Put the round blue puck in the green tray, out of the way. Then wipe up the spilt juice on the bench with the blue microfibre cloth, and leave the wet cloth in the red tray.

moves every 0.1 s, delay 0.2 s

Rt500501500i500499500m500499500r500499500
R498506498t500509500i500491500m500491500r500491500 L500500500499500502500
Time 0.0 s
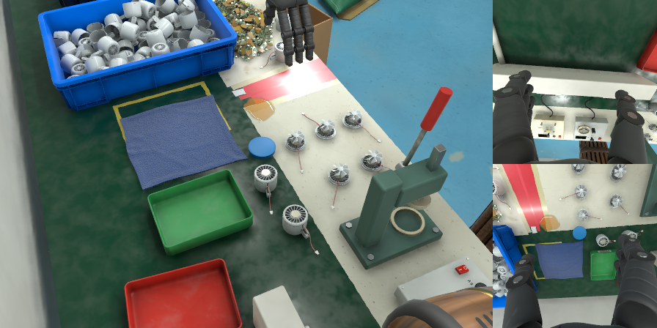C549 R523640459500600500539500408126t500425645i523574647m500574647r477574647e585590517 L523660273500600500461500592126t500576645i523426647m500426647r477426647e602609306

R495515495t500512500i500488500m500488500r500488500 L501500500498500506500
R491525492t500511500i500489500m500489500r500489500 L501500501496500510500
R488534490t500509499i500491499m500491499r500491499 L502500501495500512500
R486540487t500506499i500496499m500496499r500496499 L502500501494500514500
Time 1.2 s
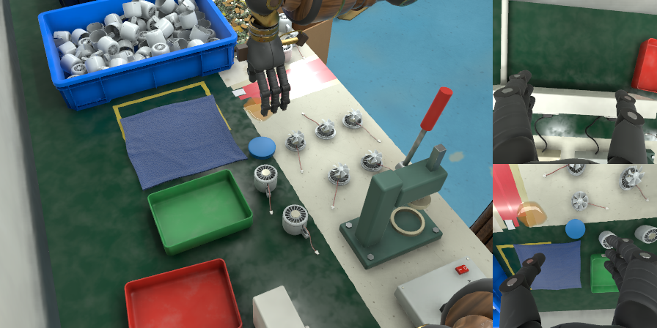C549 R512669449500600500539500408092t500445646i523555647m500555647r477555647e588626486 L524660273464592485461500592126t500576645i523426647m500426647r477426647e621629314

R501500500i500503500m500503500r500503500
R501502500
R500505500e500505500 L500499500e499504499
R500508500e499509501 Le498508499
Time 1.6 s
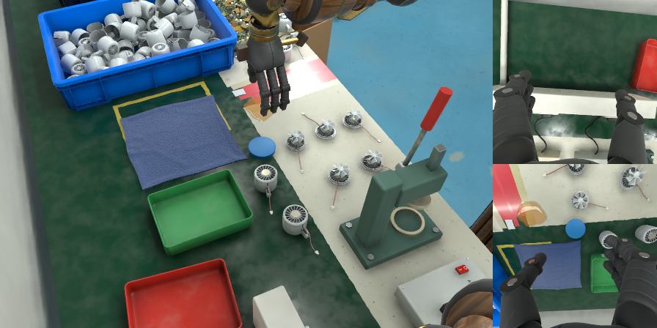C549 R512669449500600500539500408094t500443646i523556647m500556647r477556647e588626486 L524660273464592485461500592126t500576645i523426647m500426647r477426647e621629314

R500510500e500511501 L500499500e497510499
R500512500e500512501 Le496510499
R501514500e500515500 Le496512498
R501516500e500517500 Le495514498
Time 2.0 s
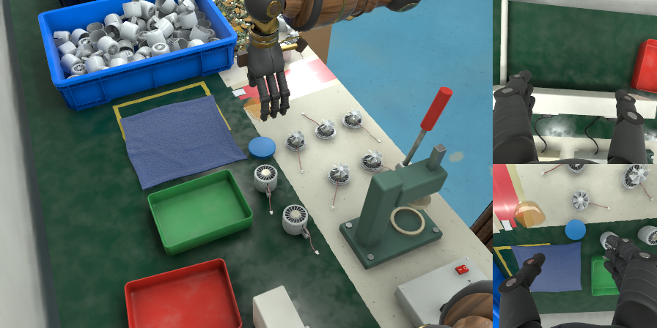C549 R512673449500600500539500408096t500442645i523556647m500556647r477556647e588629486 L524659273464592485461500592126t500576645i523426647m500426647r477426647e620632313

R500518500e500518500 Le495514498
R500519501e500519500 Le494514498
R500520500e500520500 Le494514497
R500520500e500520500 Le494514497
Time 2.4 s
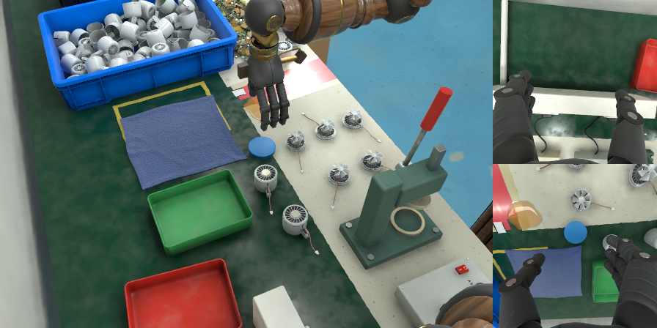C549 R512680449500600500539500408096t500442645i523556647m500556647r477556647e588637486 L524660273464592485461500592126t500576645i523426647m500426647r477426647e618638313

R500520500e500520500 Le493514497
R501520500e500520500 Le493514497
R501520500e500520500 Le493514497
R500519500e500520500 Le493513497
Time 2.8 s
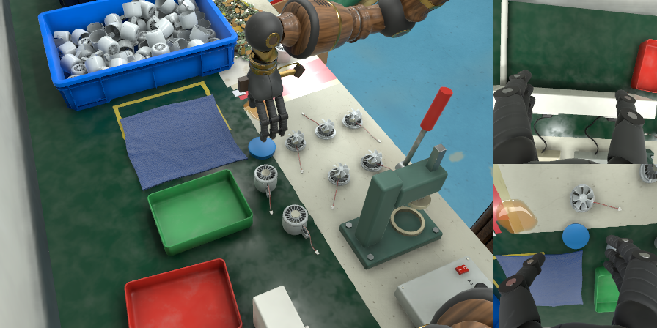C549 R512691450500600500539500408096t500442645i523556647m500556647r477556647e588646486 L524659273464592485461500592126t500576645i523426647m500426647r477426647e616644312

R500517500e499519501 Le493513497
R500515500e499517501 Le493512497
R500513500e499515501 Le494509498
R500511500e500511500 L500500500e496507498
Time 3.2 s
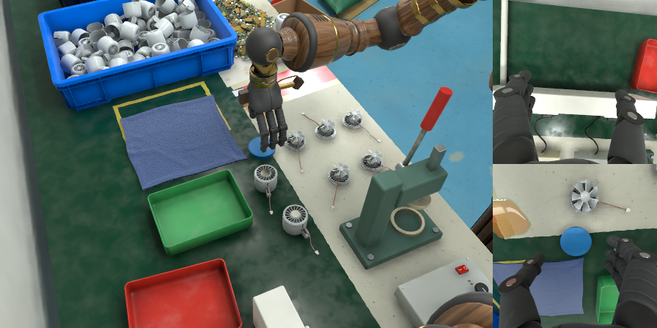C549 R512699450500600500539500408096t500442645i523556647m500556647r477556647e588655486 L524659273464592485461500592126t500576645i523426647m500426647r477426647e613650310

R501509500e500509500 Le497506499
R501506500e500506500
R500503500e500503500
hold
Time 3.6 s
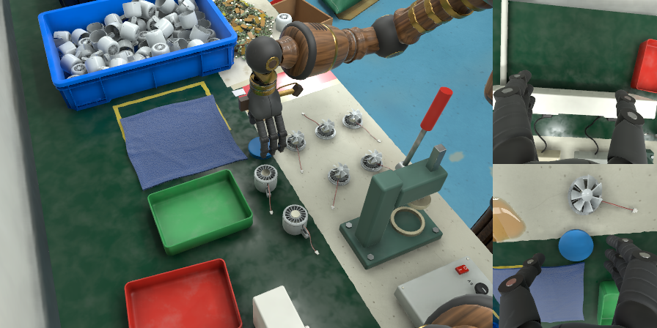C549 R512704449500600500539500408096t500442645i523556647m500556647r477556647e588660487 L524659273464592485461500592126t500576645i523426647m500426647r477426647e610654309

L501501500
hold
hold
hold
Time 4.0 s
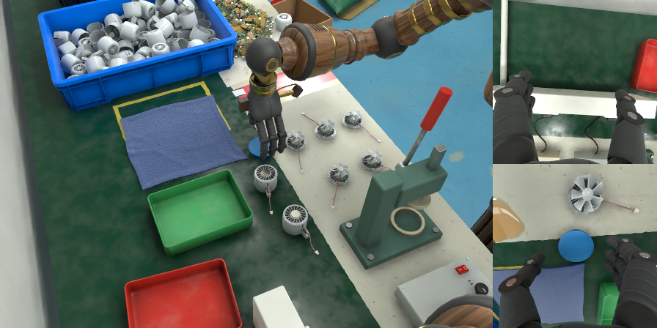C549 R512704449500600500539500408096t500442645i523556647m500556647r477556647e588661486 L524660273464592485461500592126t500576645i523426647m500426647r477426647e610654309

R501501500t500506500i500496500m500496500r500496500
R501503500
R501505500
R501506500i500496500m500496500r500496500
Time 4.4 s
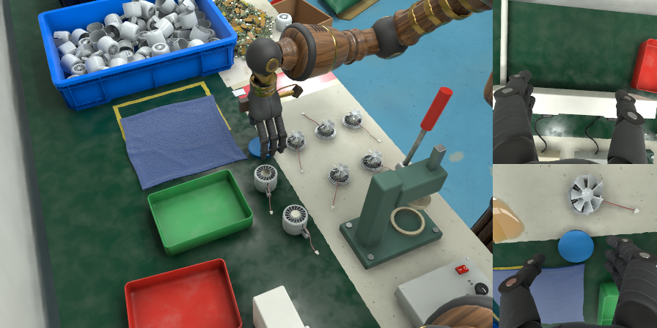C549 R512705449500600500539500408093t500444645i523555647m500555647r477555647e588661486 L524660273464592485461500592126t500576645i523426647m500426647r477426647e610654309

R501506500i500496500m500496500r500496500
R500505499
R500505499i500501500m500501500r500501500
R500505500t500504500i500498500m500498500r500498500
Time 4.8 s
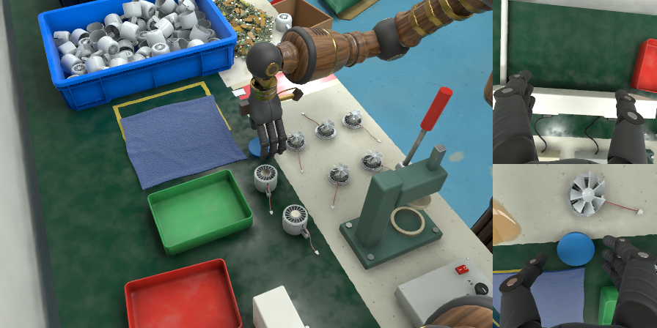C549 R513707449500600500539500408085t500447645i523550647m500550647r477550647e589662486 L524660273464592485461500592126t500576645i523426647m500426647r477426647e610654309

R500505501t500501500i500499500m500499500r500499500
R500505500t500504500i500498500m500498500r500498500
R501506500t500511500i500494500m500494500r500494500
R501506500t500502500i500499500m500499500r500499500
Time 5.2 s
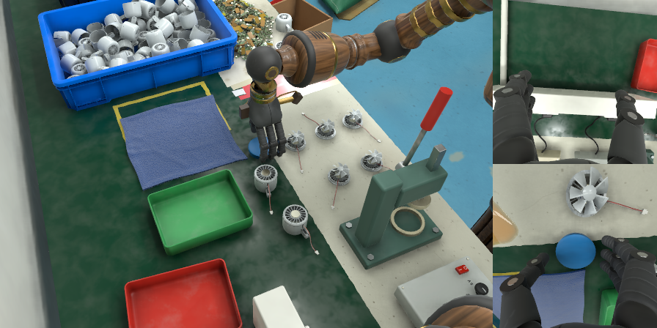C549 R512709449500600500539500408082t500449645i523549647m500549647r477549647e590663485 L524660273464592485461500592126t500576645i523426647m500426647r477426647e610654309

R500505500t500498500i500501500m500501500r500501500
R500505500
R500505500
R500505500
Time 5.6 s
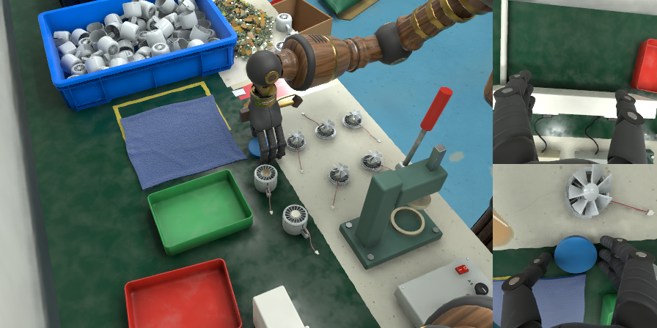C549 R512712449500600500539500408078t500452645i523548647m500548647r477548647e590663484 L524660273464592485461500592126t500576645i523426647m500426647r477426647e610654309

R500499500
R500499500
hold
hold
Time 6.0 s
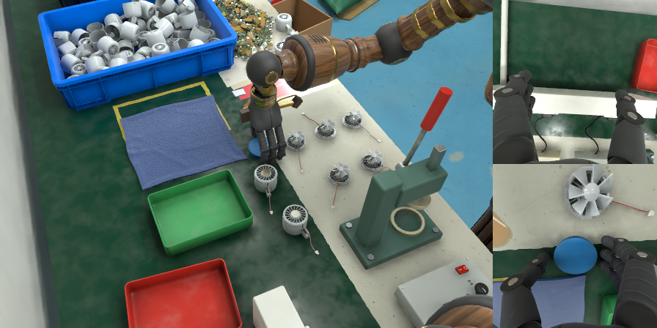C549 R512712449500600500539500408081t500450645i523549647m500548647r477548647e590663484 L524660273464592485461500592126t500576645i523426647m500426647r477426647e610654309

hold
hold
Rt500508500i500493500m500493500r500493500
Rt500512500i500489500m500489500r500489500
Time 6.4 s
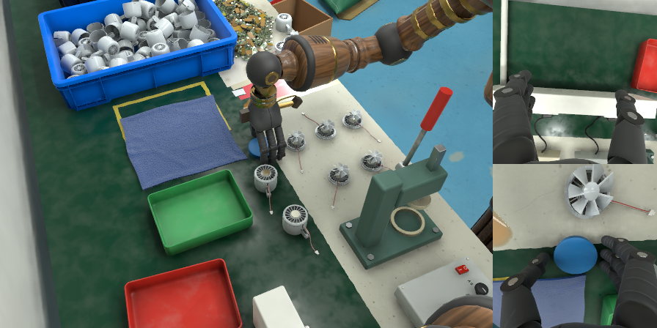C549 R512712449500600500539500408081t500450645i523549647m500549647r477549647e590664484 L524660273464592485461500592126t500576645i523426647m500426647r477426647e610654309

Ri500489500m500489500r500489500
Ri500489500m500489500r500489500
Rt500494500i500495500m500501500r500495500
Ri500495500r500495500
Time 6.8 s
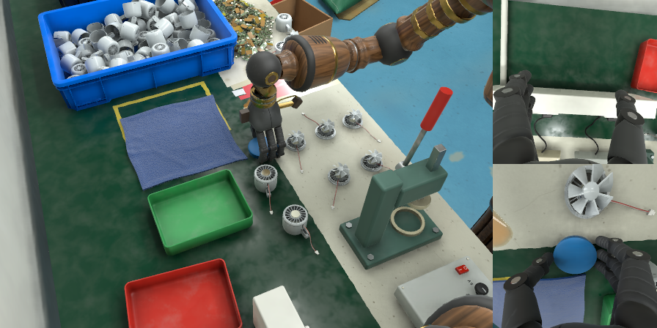C549 R512712449500600500539500408066t500458645i523539647m500541647r477539647e590664484 L524660273464592485461500592126t500576645i523426647m500426647r477426647e610654309

Rt500510498i500497499m500495499r500497499
Rt500525495i500491498m500488498r500491498
Rt500535492i500486497m500483498r500486497
R500500500t500530492m500482497r500484496 L500500500
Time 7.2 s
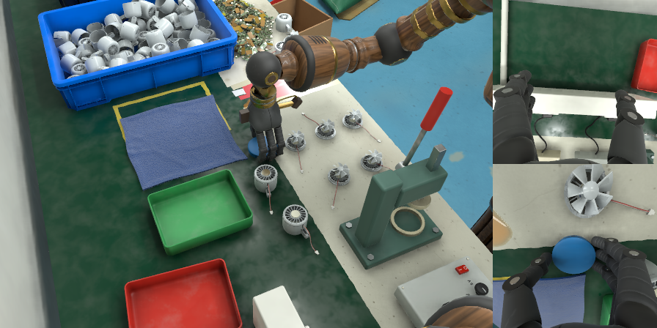C549 R512712449500600500539500408069t500454645i523534647m500541647r477535647e590664484 L524660273464592485461500592126t500576645i523426647m500426647r477426647e610654309

R500495500500500501500t500531492i500485497m500479497r500481496 L499500500
R501483500500500503500
R500471499500500506500t500530492
R498461496501500508500t500529493i500486497 L502499500
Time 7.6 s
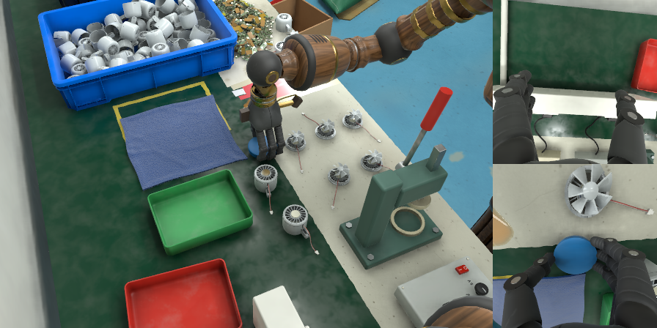C549 R512712449499600500539500408063t500460645i523532646m500541647r477535646e590663484 L524660273464592485461500592126t500576645i523426647m500426647r477426647e610654309

R493461488500500508500
R485470478500500506500
R478482469499500504500
R472492461
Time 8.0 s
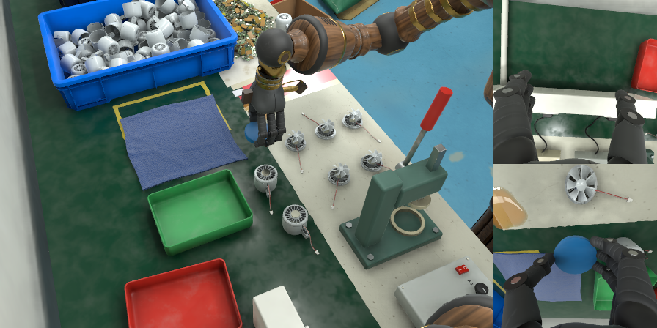C549 R510695446487599500538505408063t500460645i523532646m500540647r477535646e589660489 L524659273464592485461500592126t500576645i523426647m500426647r477426647e610654309

R469497457499500500500t500528494i500487498m500480497r500483497
R469499455
R469499456499500500500 L500499501
R469499456m500481497
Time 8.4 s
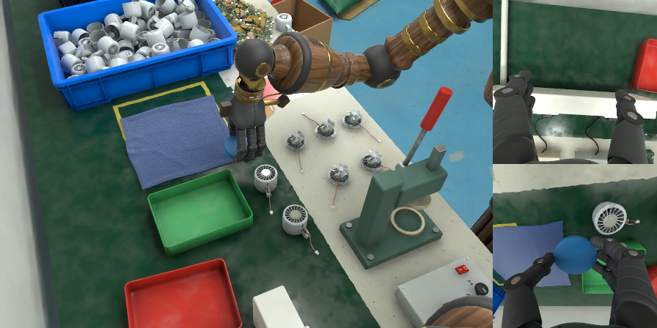C549 R497692428486599499538504408063t500460645i523532646m500540647r477535646e580666465 L524660273464592485461500592126t500576645i523426647m500426647r477426647e610654309

R469499457499500501500
R471499459499500500500
R475503465499500498500
R482510475501501495500
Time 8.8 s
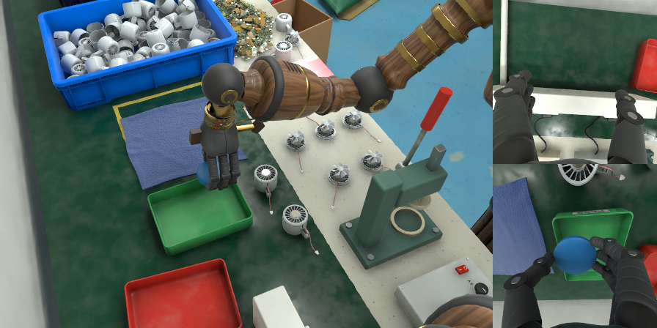C549 R483692409486599497538503408063t500459645i523531646m500540647r477534646e569662441 L524660273464592485461500592126t500576645i523426647m500426647r477426647e610654309

R489515486502501493500
R495516495502500492500
R499512499501500494500
R500505500501500497500
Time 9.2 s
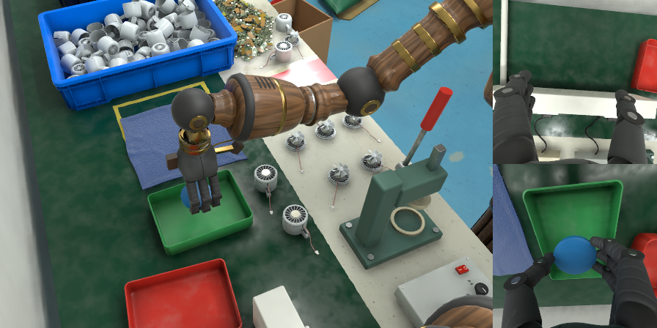C549 R476697399496600499538501407063t500459645i523531646m500540647r477534646e560653428 L524660273464592485461500592126t500576645i523426647m500426647r477426647e610654309

hold
hold
hold
hold
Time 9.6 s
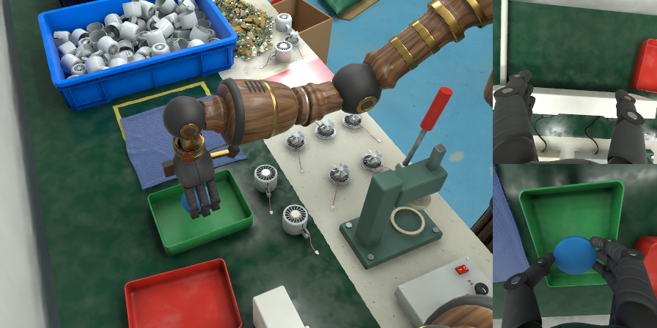C549 R476699399500600501538500407063t500459645i523531646m500540647r477534646e557649426 L524660273464592485461500592126t500576645i523426647m500426647r477426647e610654309

hold
R500499501
hold
hold
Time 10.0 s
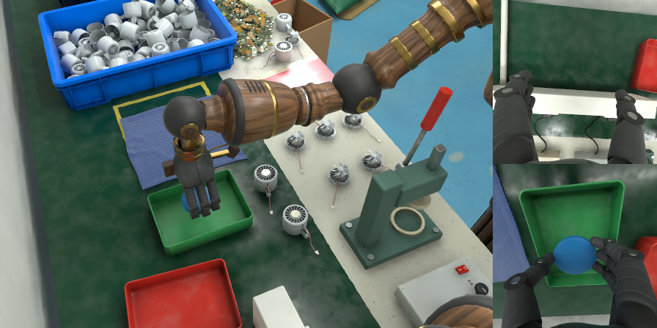C549 R476699399500600500538500407063t500459645i523531646m500540647r477534646e557649426 L524660273464592485461500592126t500576645i523426647m500426647r477426647e610654309

R500507500
R500515500
R501520500
R500521500499500501500
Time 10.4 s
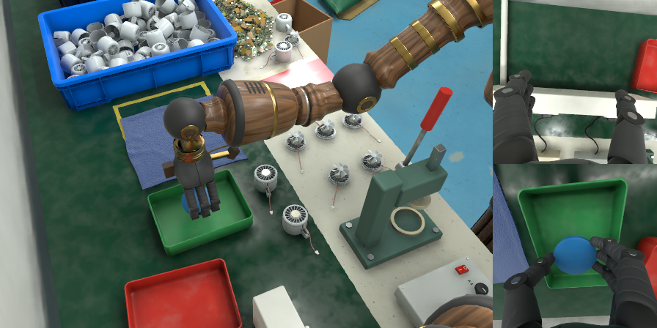C549 R476700399500600500538500407063t500459645i523531647m500540647r477534646e557649426 L524660273464592485461500592126t500576645i523426647m500426647r477426647e610654309

R500519500
R500515500
R501508500
hold
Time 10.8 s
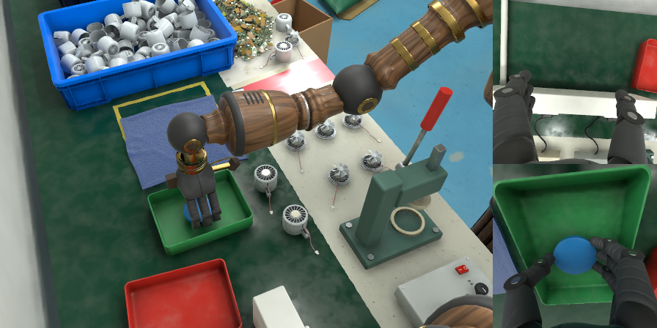C549 R476710399500600500538500407063t500459645i523531646m500540647r477534646e558650426 L524660273464592485461500592126t500576645i523426647m500426647r477426647e610654309

hold
Rt500514498i500494499m500490499r500491499
Rt500499500i500499500m500499500r500499500
Rt500499500i500502500m500502500r500501500
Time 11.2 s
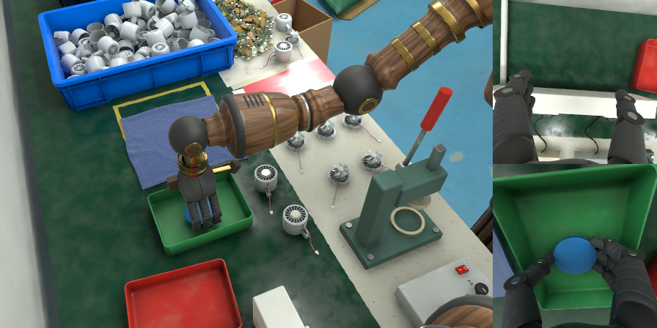C549 R476711399500600500538500407063t500459645i523531646m500540647r477534646e558650426 L524660273464592485461500592126t500576645i523426647m500426647r477426647e610654309

Rt500498500i500503500m500503500r500503500
Rt500498500i500504500m500504500r500504500
Rt500493500i500513500m500508500r500511500
Rt500490500i500516500m500508500r500513500
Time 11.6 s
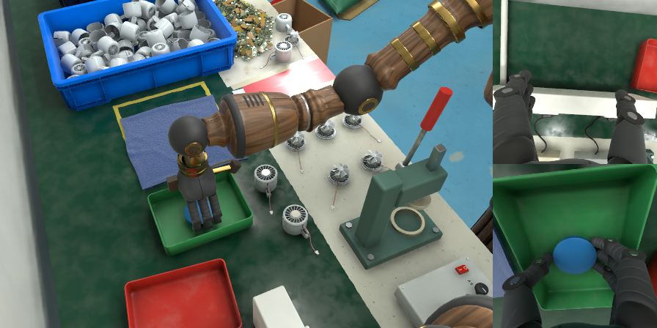C549 R476712399500600500538500407068t500457645i523534647m500542647r477537647e558650426 L524660273464592485461500592126t500576645i523426647m500426647r477426647e610654309

Rt500494500i500515500m500504500r500510500
Ri500510500
Ri500503500
R500494500i500499500
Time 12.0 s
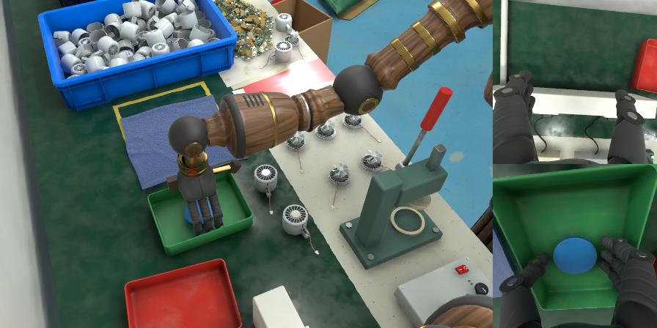C549 R476712399500600500538500407082t500449645i523549647m500549647r477548647e558650426 L524660273464592485461500592126t500576645i523426647m500426647r477426647e610654309

R500485500
R499475503
R498467508
R496468517
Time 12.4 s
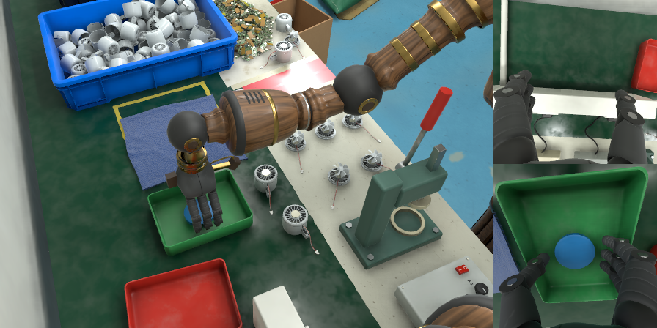C549 R476707399499600500538500407081t500450645i523549647m500549647r477549647e558650427 L524660273464592485461500592126t500576645i523426647m500426647r477426647e610654309

R494475527500501499500
R492485536
R490493543
R489497547
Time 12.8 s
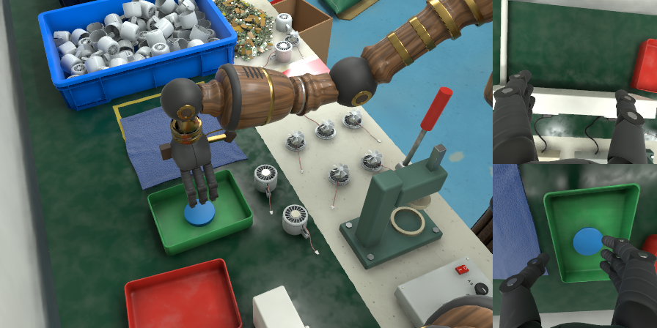C549 R474695409500600500537500407082t500450645i523549647m500549647r477549647e556649432 L524660273464592485461500592126t500576645i523426647m500426647r477426647e610654309

R489497548
R489497548500501500500
R490498548
R490498547
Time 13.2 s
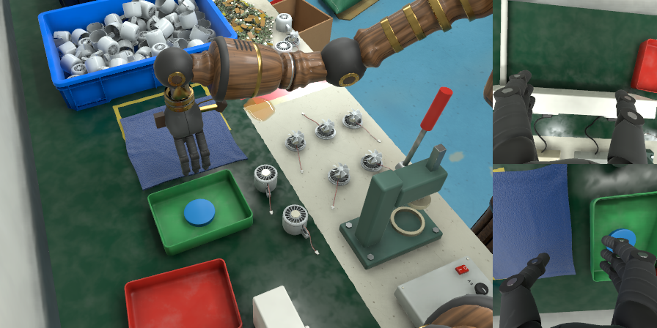C549 R470693427500600500537500407082t500450645i523549647m500549647r477549647e553647444 L524660273464592485461500592126t500576645i523426647m500426647r477426647e610654309

R489497547
R490497543501501500500
R492499535
R494504524
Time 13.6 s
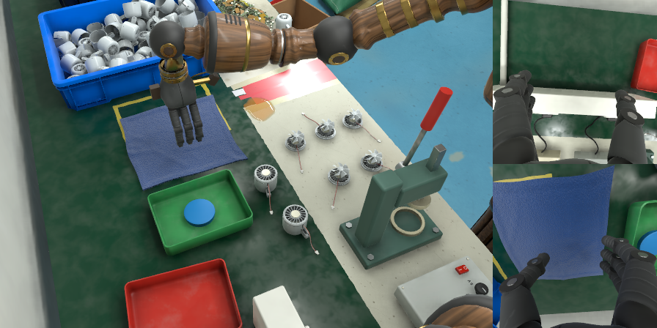C549 R464692450500600500536500407082t500450645i523549647m500549647r477549647e550641455 L524660273464592485461500592126t500576645i523426647m500426647r477426647e610654309

R497509514
R499509506
R500504502
hold
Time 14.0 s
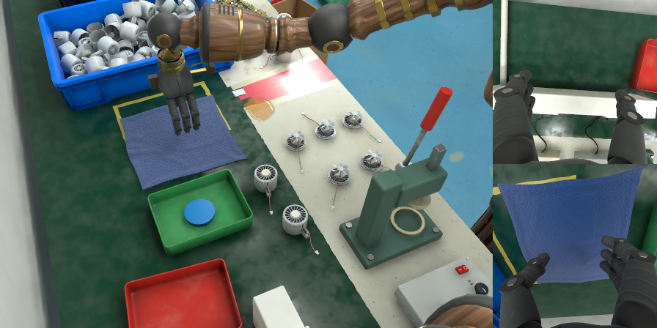C549 R462695460501600500535500406082t500450645i523549647m500549647r477549647e547637459 L524660273464592485461500592126t500576645i523426647m500426647r477426647e610654309

hold
hold
hold
hold
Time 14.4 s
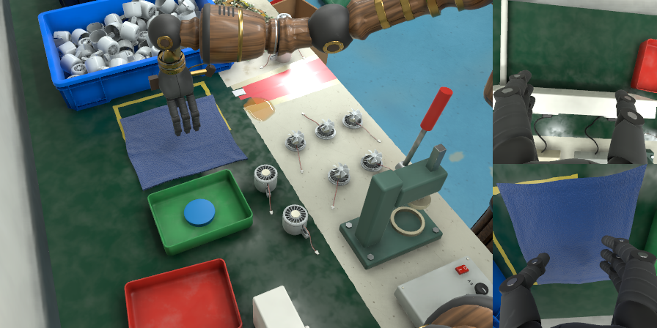C549 R462696460500600500535500406082t500450645i523549647m500549647r477549647e548637459 L524660273464592485461500592126t500576645i523426647m500426647r477426647e610654309

R500499499
hold
hold
R501500500
